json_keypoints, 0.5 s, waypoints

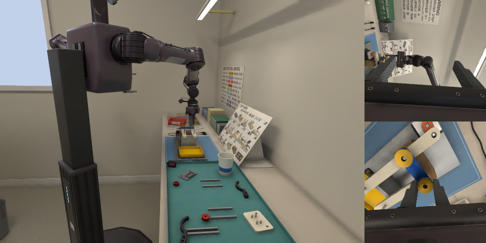R 571 -114 994, 0 0 -100, 96 29 0, 28. L 429 305 1240, 71 -71 0, 0 0 100, 110. Base. Camera -413 -919 1349, 72 65 -26, 67 -74 2
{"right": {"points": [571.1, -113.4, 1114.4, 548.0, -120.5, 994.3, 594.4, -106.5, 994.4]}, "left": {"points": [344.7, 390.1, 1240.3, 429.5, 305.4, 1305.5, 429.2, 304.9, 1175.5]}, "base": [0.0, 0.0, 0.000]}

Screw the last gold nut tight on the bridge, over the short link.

{"right": {"points": [571.1, -113.9, 1109.4, 550.1, -116.0, 989.5, 592.0, -112.2, 989.4]}, "left": {"points": [344.6, 389.7, 1240.4, 429.7, 305.2, 1305.5, 429.2, 304.6, 1175.5]}, "base": [-0.2, 0.0, 0.000]}
